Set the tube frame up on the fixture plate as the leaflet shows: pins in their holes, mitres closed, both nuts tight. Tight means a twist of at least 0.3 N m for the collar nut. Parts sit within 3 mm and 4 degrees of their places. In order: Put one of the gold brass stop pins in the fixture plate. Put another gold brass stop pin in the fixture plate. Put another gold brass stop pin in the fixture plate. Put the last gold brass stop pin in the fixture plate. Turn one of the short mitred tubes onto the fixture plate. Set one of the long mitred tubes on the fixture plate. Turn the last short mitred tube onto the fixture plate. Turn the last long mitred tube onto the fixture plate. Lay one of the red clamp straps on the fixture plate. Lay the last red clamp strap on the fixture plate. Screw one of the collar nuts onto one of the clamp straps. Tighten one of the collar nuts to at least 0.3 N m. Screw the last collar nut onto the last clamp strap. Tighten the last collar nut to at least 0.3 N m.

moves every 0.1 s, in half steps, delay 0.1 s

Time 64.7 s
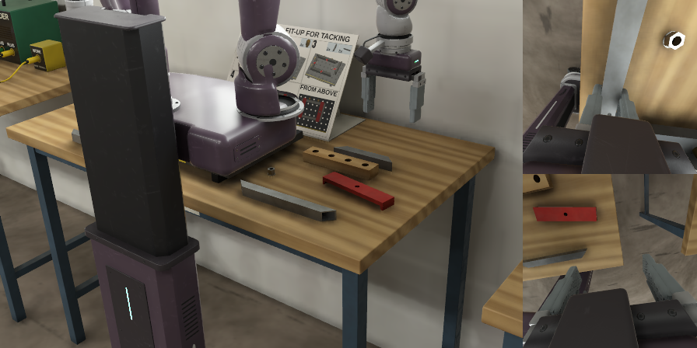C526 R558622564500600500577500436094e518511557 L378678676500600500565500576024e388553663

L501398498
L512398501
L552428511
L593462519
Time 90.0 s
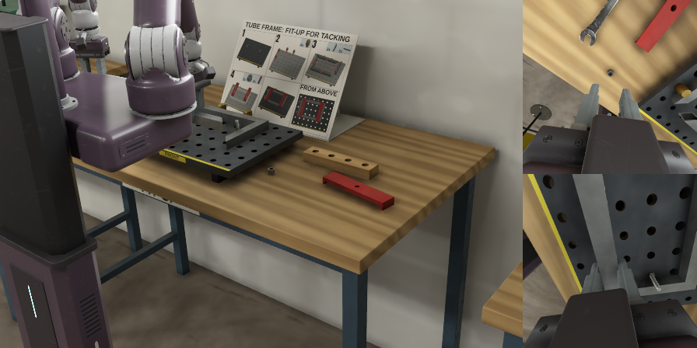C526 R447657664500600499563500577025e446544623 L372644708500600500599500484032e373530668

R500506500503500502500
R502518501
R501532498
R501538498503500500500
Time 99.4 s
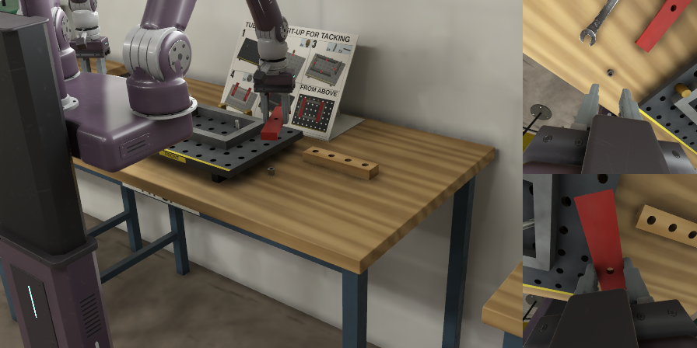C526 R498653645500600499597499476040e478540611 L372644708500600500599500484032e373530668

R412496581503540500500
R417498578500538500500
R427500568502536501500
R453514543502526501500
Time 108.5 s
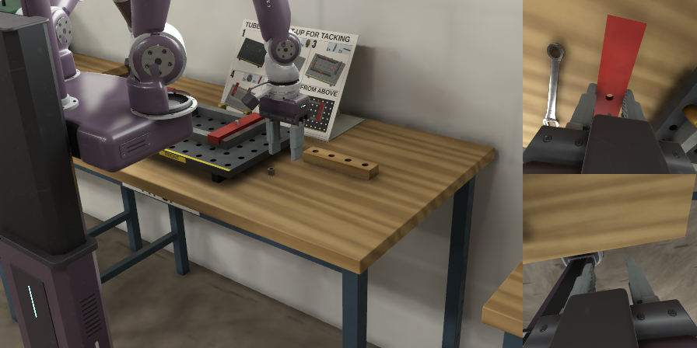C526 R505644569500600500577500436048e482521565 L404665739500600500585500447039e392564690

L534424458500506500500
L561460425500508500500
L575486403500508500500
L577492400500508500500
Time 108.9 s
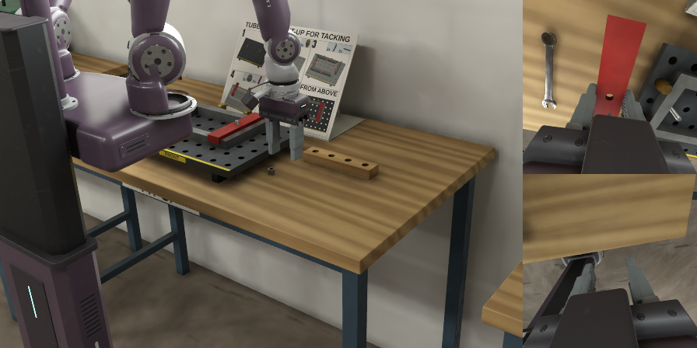C526 R505644569500600500577500436048e482521565 L412654729500600501582500443039e395550682

L577494397498508499500
L574496401498508499500
L571498405498506499500
L563500415498506499500
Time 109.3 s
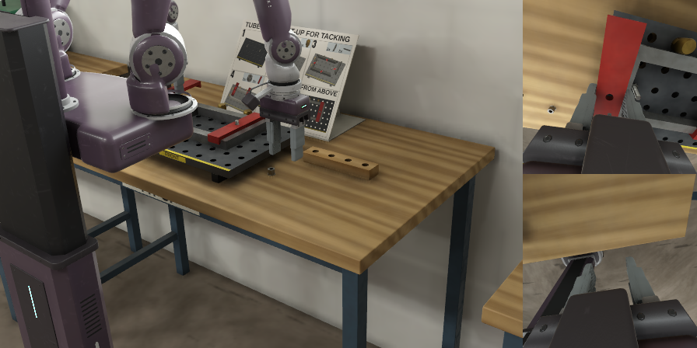C526 R505644569500600500577500436048e482521565 L428654708500600501579500439039e404543672

L541512445
L516522475498504499500
L502518494
L498504499500500500500
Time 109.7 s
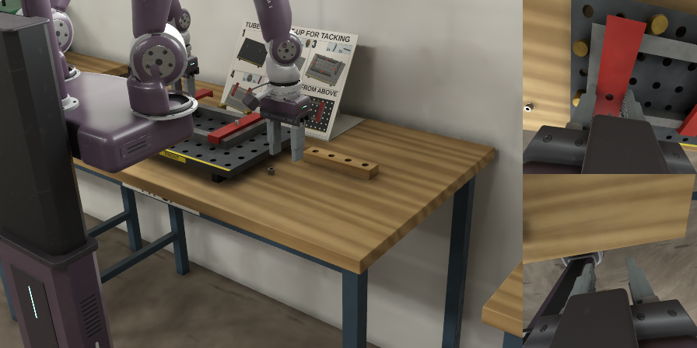C526 R505644569500600500577500436048e482521565 L436658698500600500577500436039e411544667

hold
hold
hold
hold
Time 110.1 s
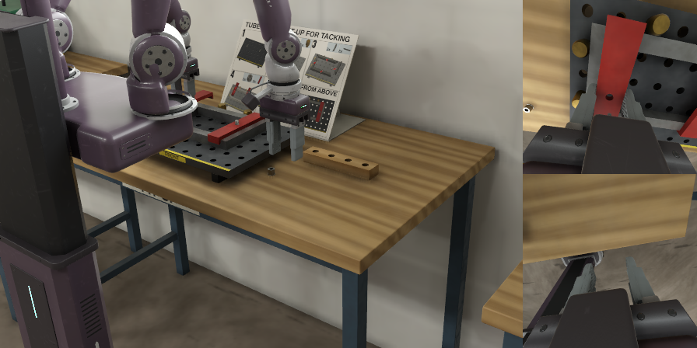C526 R505644569500600500577500436048e482521565 L435658698500600500577500437039e411545667

hold
L497496500
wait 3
L498496499
L496500499
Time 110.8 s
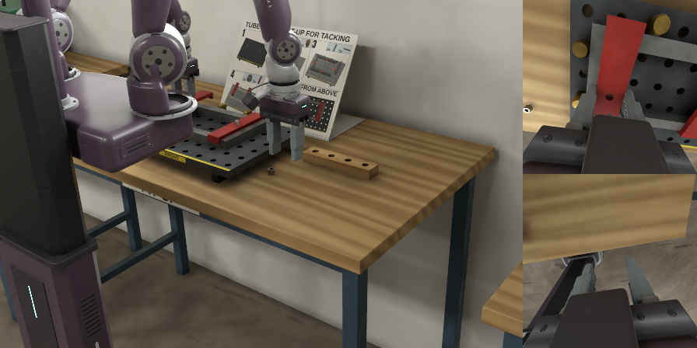C526 R505644569500600500577500436048e482521565 L435659699500600500577500437039e411545667

L496502499
L496504499
L497504498
L497506498
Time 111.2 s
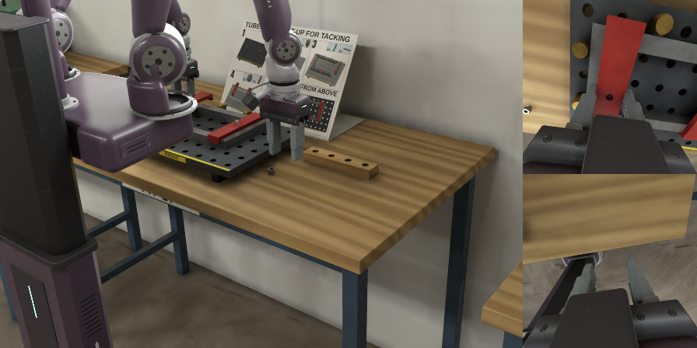C526 R505644569500600500577500436048e482521565 L435660699500600500577500437039e412546668

L498506499
L498506499
L498504499
L498504499
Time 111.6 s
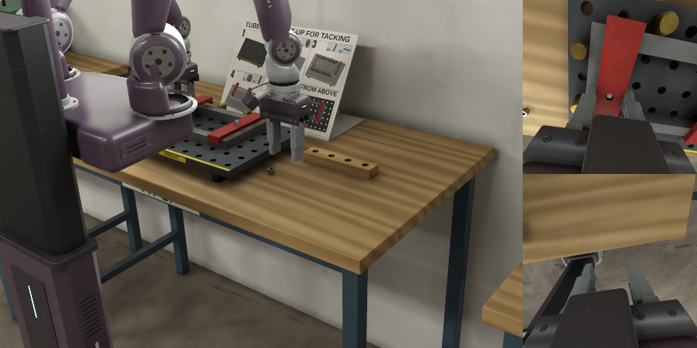C526 R505644569500600500577500436048e482521565 L435662699500600500577500437039e412548668

L498506499
L498506499
L498506499
L498504499
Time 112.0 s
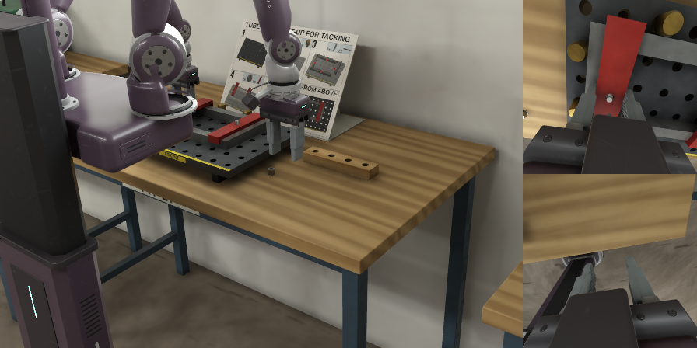C526 R505644569500600500577500436048e482521565 L435665699500600500577500437039e413549669

L498502499
hold
hold
L498502499500500500510
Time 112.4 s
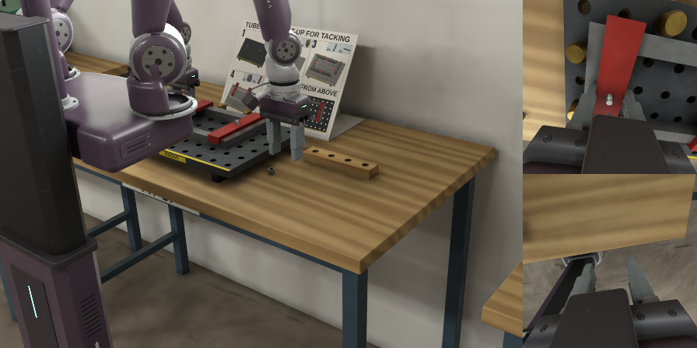C526 R505644569500600500577500436048e482521565 L435666699500600500577500437039e413550670

L498502499500500500508
hold
hold
L497490498
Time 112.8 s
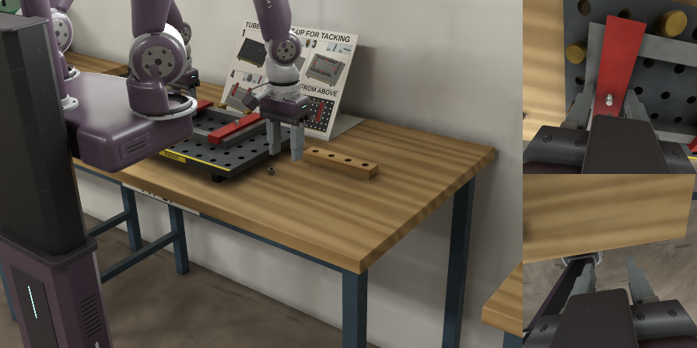C526 R505644569500600500577500436048e482522565 L435666699500600500577500437047e413551670

L497470498
L488454499498488499500
L470446500500470500500
L439456502500454500491
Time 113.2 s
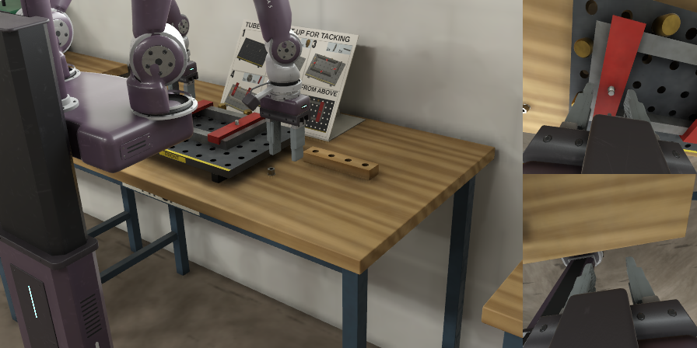C526 R505644569500600500577500436048e482522565 L434660699500600500581500442047e411546668

L406478502500442500500
L386496505500434500500
L378502506499432502500
L378502506499432502500
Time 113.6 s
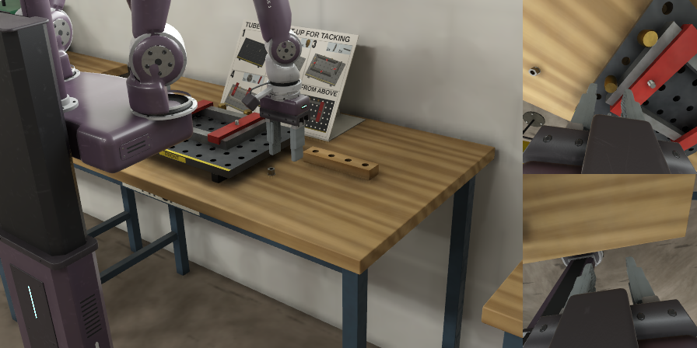C526 R505644569500600500577500436048e482522565 L414656700501600500598499481038e400539668

L379502505500432500500
L379502502502432501500
L377502501500432503500
L389512502500432503500
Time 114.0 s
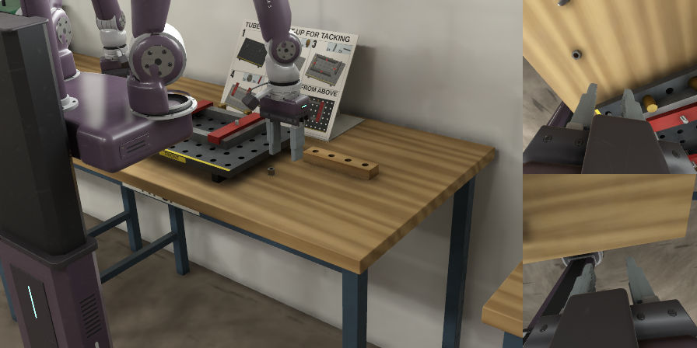C526 R505644569500600500577500436048e482522565 L389656701501600500595499530038e385537671

L408532503499432502500
L439554502500438503500
L471570498500448503500
L491568498502466501500
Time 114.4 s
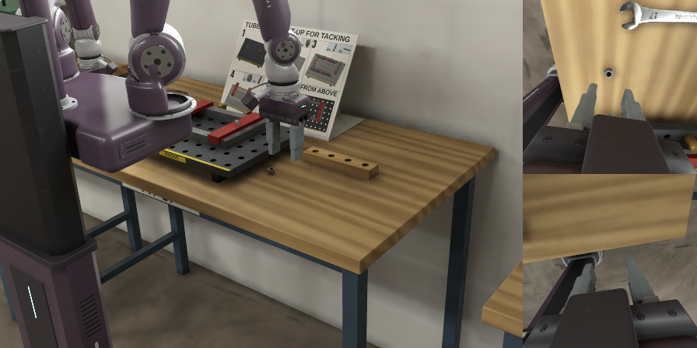C526 R505644569500600500577500436048e482522565 L373664702500600500572500570038e373542675

L498554499502484501500
L500534497
hold
L500502497
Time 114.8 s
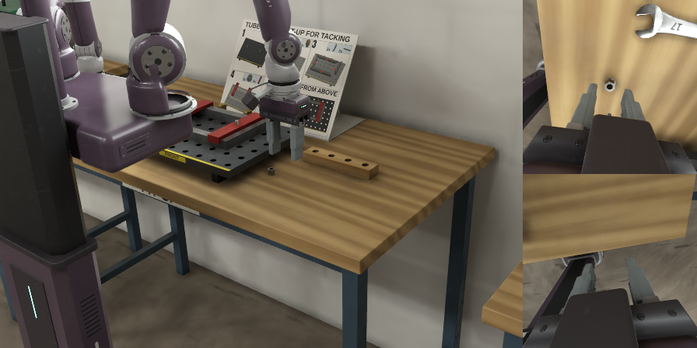C526 R505644569500600500577500436048e482522565 L372675702500600500563500577038e373551681

hold
hold
L498502499500492500500
L500508497500482500492
L501512498501474498500
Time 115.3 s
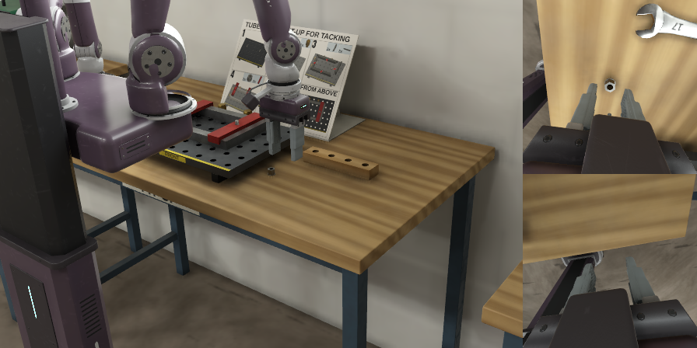C526 R505644569500600500577500436048e482522565 L372675702499600500562500579038e373552681

L501512498501470498500
L498512499500470500500
L500516497500474500500
L500520497
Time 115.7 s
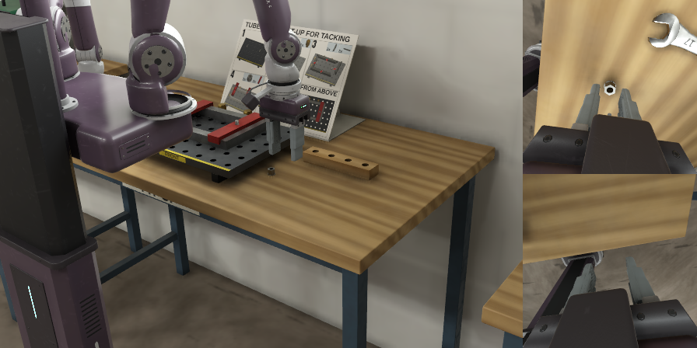C526 R505644569500600500577500436048e482522565 L372678702500600500544500590030e373554682

L501520498501496498500
L500516500
L498508499500500500500
hold
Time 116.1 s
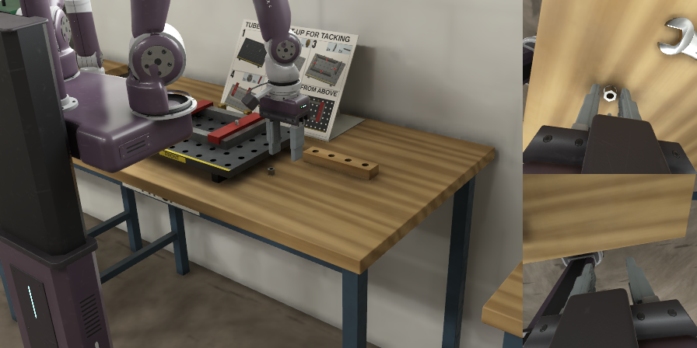C526 R505644569500600500577500436048e482522565 L373682702500600500539500592030e373558683

hold
hold
L501498498500500500469
hold
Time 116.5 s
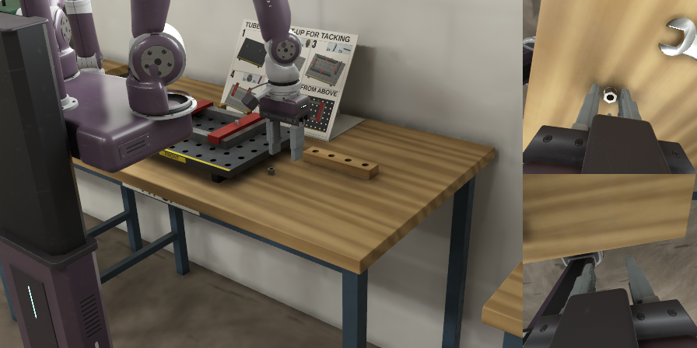C526 R505644569500600500577500436048e482522565 L372682702500600500539500592030e373559684

hold
L498498499
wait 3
L498480499
L498456499
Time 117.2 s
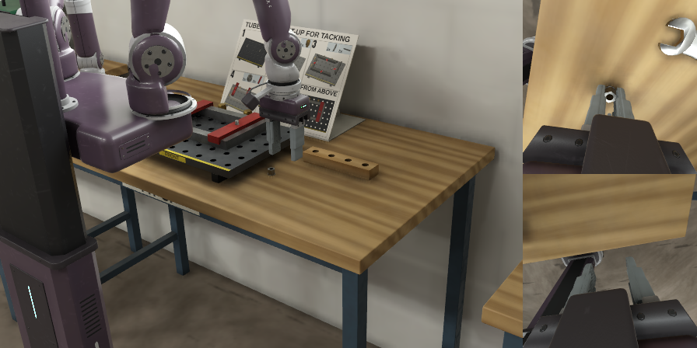C526 R505644569500600500577500436048e482522565 L372682702500600500539500592016e373559684

L500432497
L500418497500498500500
L501408498500492500500
L508406499498482499500
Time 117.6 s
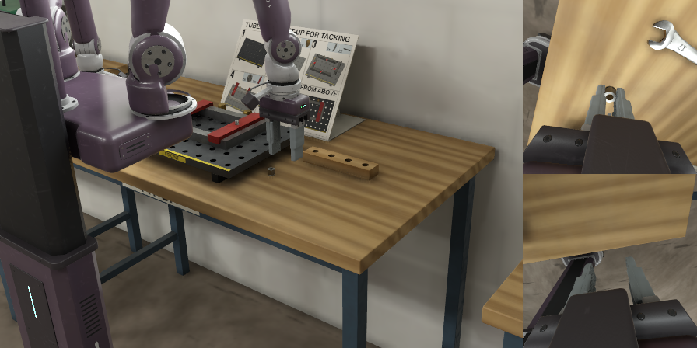C526 R505644569500600500577500436048e482522565 L372670702500600501538499592016e373547679

L544430498497472500500
L585460496497466500500
L611484495500464500500
L621496495501464498500
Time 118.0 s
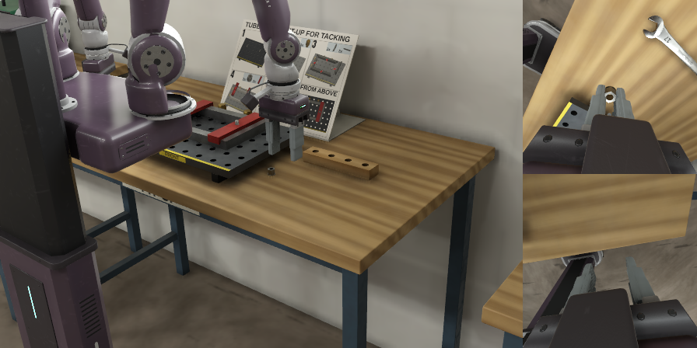C526 R505644569500600500577500436048e482522565 L381655701499600500521500598016e379536671

L622500494500464497500
L620502492500464497500
L620502492501464496500
L619502491501466496500
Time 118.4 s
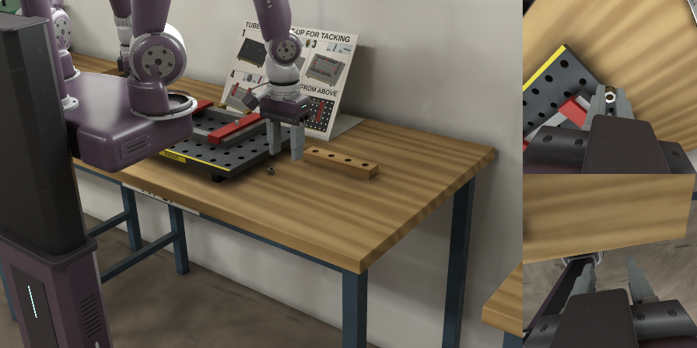C526 R505644569500600500577500436048e482522565 L406655700499600500494500600016e394538669

L613502492500468497500
L600502493500470497500
L571508495500478497500
L540512497501486498500
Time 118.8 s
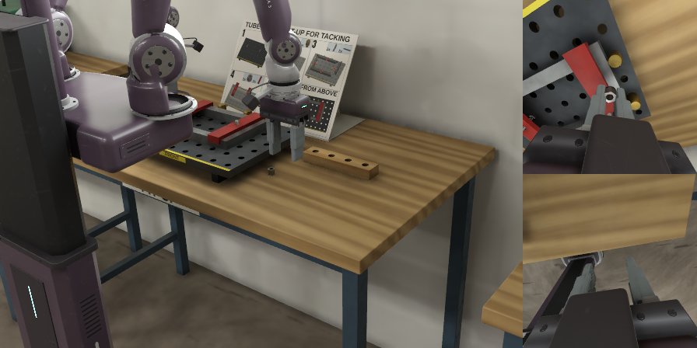C526 R505644569500600500577500436048e482522565 L430656699499600500471500596016e408542667

R496498499 L514510498501492498500
hold
L498500499
hold
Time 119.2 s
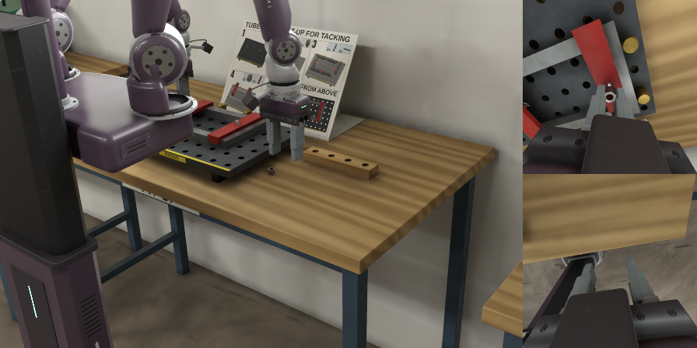C526 R505644569500600500577500436048e482521565 L435658699500600500465500594016e411544667

hold
L500502497498500499500
L500506497
L498508499
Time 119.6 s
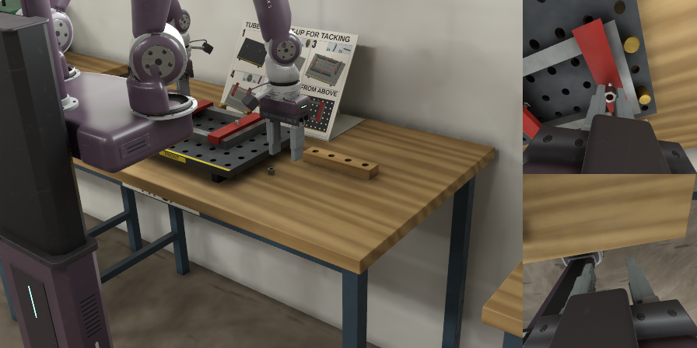C526 R505644569500600500577500436048e482522565 L435658699500600500465500594016e411544667

L498508499
L498508499
L498508499
L497510498
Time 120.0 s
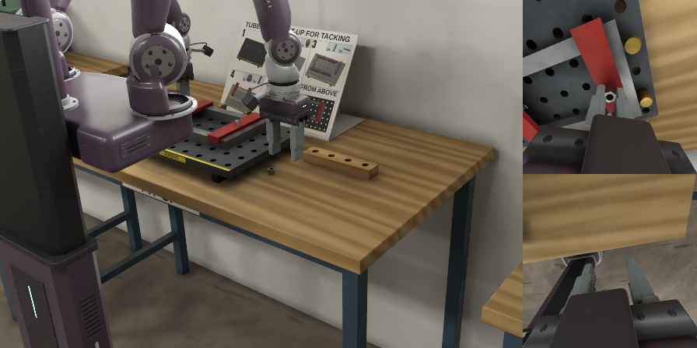C526 R505644569500600500577500436048e482521565 L435660699500600500465500594016e411546668

L497510498
hold
hold
hold
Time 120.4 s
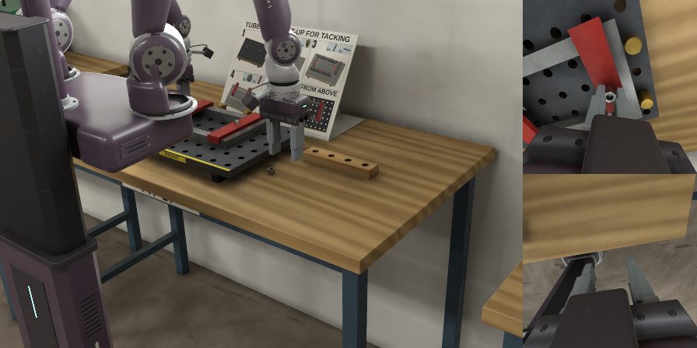C526 R505644569500600500577500436048e482521565 L435661699500600500465500594016e412547668

L497504498497544500500
L497504498497588500500
L497504498500606500500
L497504498500606500500
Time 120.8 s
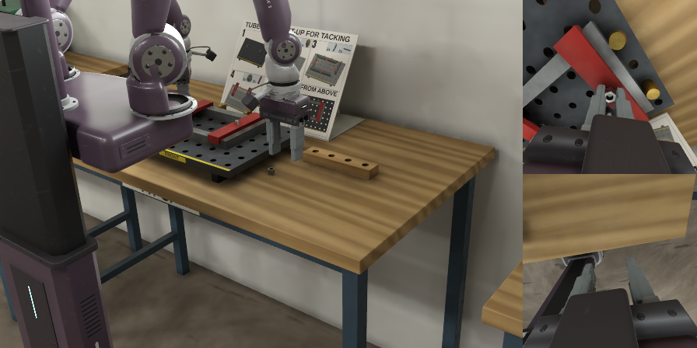C526 R505644569500600500577500436048e482522565 L435661699500600499504501600016e412547669

L497504498500606500500
L497504498500608500500
L497504500500608500500
L497504500500608500500
